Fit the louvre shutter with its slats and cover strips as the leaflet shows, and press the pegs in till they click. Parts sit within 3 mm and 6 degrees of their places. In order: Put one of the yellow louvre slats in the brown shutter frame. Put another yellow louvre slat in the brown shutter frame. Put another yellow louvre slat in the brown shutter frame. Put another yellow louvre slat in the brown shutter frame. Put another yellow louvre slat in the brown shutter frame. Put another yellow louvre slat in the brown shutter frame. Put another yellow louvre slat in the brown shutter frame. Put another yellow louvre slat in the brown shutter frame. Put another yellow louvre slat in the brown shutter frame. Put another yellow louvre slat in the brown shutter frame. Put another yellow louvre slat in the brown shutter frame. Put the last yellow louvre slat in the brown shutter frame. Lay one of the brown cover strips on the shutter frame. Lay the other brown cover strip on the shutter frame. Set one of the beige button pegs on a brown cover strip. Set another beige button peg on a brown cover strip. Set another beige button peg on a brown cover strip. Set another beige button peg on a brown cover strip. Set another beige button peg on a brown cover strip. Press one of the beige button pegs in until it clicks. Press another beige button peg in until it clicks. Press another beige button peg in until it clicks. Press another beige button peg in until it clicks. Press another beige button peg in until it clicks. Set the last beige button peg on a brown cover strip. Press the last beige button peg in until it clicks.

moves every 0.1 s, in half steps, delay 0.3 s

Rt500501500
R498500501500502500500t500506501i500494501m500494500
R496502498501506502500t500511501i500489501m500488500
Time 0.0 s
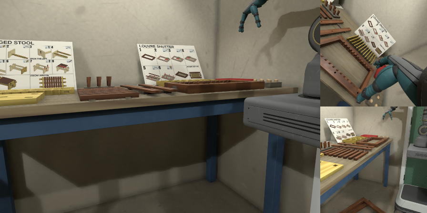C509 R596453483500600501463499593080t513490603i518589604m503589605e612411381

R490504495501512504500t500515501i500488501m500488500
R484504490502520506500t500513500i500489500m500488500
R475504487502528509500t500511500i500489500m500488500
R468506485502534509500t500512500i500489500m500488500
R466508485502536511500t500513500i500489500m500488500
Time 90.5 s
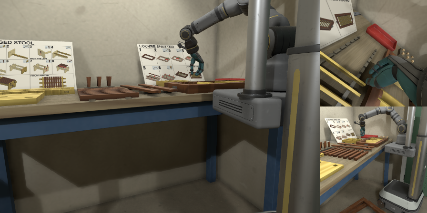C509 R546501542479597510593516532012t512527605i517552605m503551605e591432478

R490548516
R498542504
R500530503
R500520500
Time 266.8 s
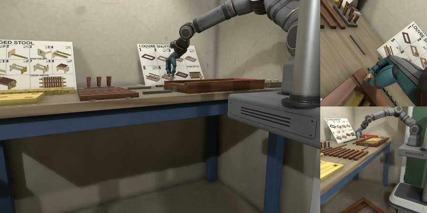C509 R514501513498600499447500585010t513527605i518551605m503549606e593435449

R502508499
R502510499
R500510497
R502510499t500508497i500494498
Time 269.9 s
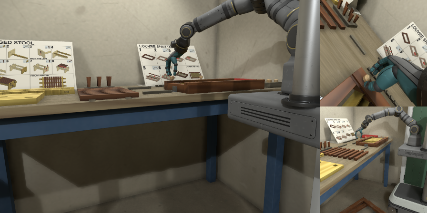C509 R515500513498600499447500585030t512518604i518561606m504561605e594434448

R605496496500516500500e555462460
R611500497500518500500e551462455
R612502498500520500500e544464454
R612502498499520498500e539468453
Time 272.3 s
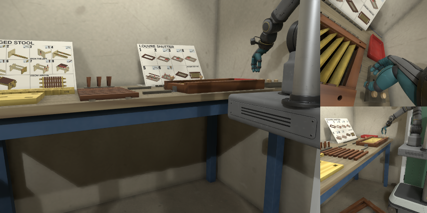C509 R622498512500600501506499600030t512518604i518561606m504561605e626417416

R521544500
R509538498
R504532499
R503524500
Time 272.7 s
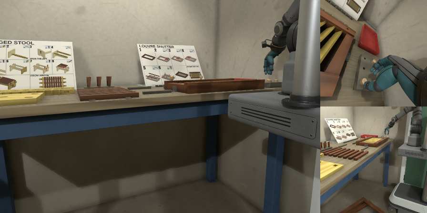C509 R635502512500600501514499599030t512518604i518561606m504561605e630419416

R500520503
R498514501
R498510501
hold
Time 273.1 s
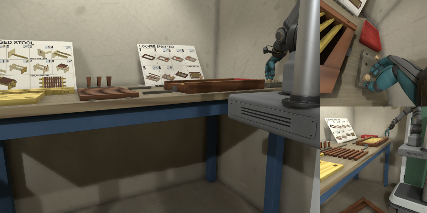C509 R637508511500600501514499599030t512518604i518561606m504561605e631420419

hold
hold
R500500500
hold
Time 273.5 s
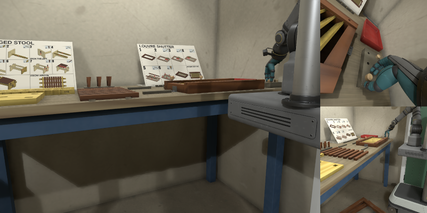C509 R636510512500600501514499599030t512518604i518561606m504561605e631420420

hold
hold
hold
R498500501
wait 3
Rt500505500i500494500m500496500
hold
Rt500505500i500494500m500496500
Rt500504500i500494499m500496500
Rt500504500i500494500m500496500
Ri500495500m500496500
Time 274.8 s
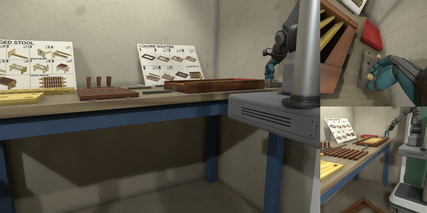C509 R636510512500600501514499599023t513521604i517556606m504558605e631420420

Rt500504500i500495500m500496500
Rt500499500i500501499m500496500
Rm500496501
Rm500496501
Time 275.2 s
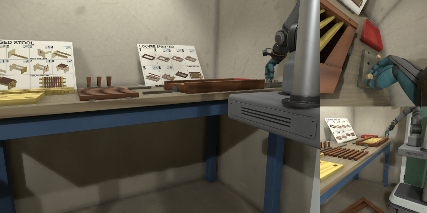C509 R636510512500600501514499599015t513524605i518551606m504553605e631420420

Rm500495500
Ri500501501m500494500
Rt500504499m500498499
Rt501507499i500498500
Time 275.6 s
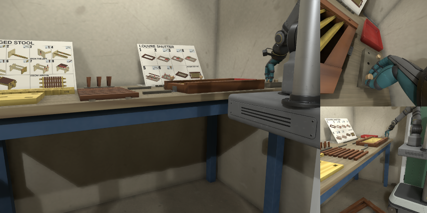C509 R636510512500600501514499599015t512523605i518552605m504550606e631420420

Ri500498499
Rt500505499i500497499m500498499
Rm500497499
R498496501t500504499
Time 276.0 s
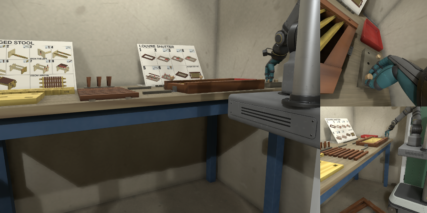C509 R636510512500600501514499599013t513524604i518553606m504547606e631420420

R500490503t500505499i500497499
R501484502
R501478502t500506499
R500476503
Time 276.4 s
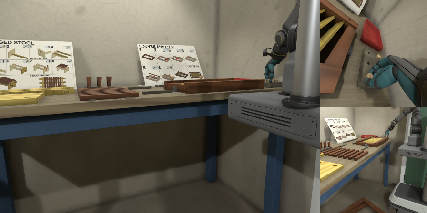C509 R636510512500600501514499599011t513526604i518552605m504547606e631420420

R500472503
R500468503
R498462501
R497454503e499494480
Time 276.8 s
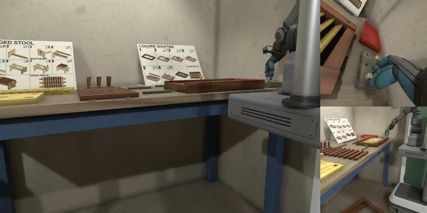C509 R636507512500600501514499599011t513526605i518552605m504547606e631420419

R488450510e495494485
R474448522e492496497
R458454534500496500500e492500512
R443466544500486500500
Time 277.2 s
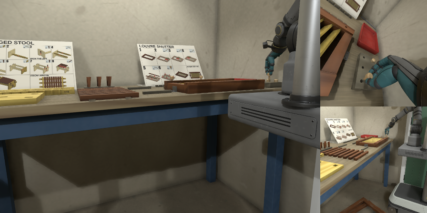C509 R636500512500600501514499599010t513526605i518552605m504547606e630419415

R437480549500476500500
R437490549500470500500
R437494549500466500500
R437496549501464502500
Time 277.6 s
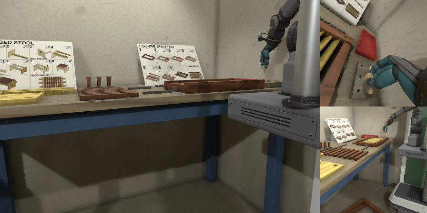C509 R630493517500600501511499599010t513526605i518552605m504547606e630419417

R435498551501464502500
R437498552501464502500
R435500551500466500500
R434500549500466500500
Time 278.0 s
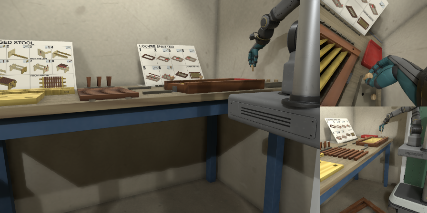C509 R618491526500600501490499599010t513526605i518552605m504547606e634425427

R433500548500466500500
R436500548501464502500
R440502547501466502500
R446506544501468502500
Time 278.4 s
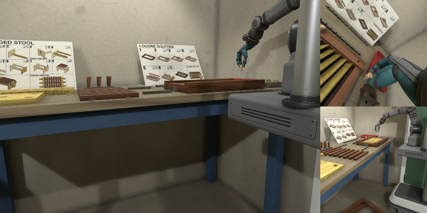C509 R608491534500600500472500596010t513526605i518552605m504547606e635431434

R458514534500476500500t499506498i500496499
R475520519500486500500t499505498
R488524508t499506498
R496522501503498500500t500505499i499497499
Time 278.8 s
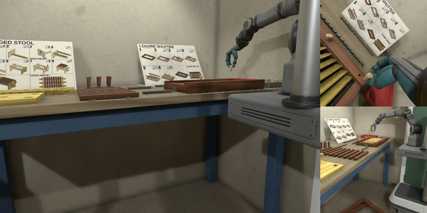C509 R597492542499600500453499588010t513526605i518552605m504547606e633440445

R497524500e510512502
R499524498
R500522500
R500514500
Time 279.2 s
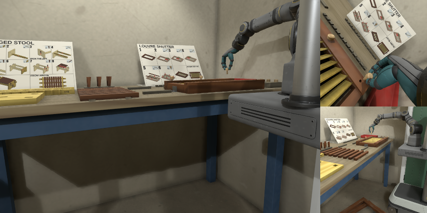C509 R594496544499600500447499585010t512526604i518552605m504547606e632444449

R500508500
R500504500
hold
hold
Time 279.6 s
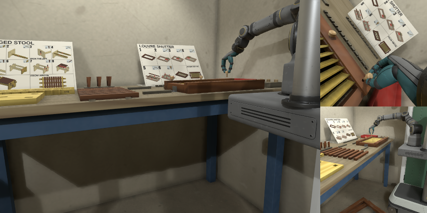C509 R594499544499600501447499585010t512526604i517552605m504547606e633445449

hold
R501500502498500501500
hold
R503500503497500503500
R503502503494500502500
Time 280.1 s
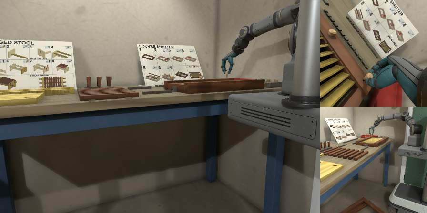C509 R594500544499600501447499585010t512526604i517552605m504547606e633446449

R503502503494500502500
R503504503495500504500
R503504500
R502506499498500501500
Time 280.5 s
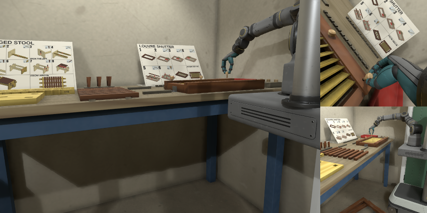C509 R594500545498600498447500585010t512526604i517552605m504547606e633447450

R500506500
R500508500
R500506503
R500506503
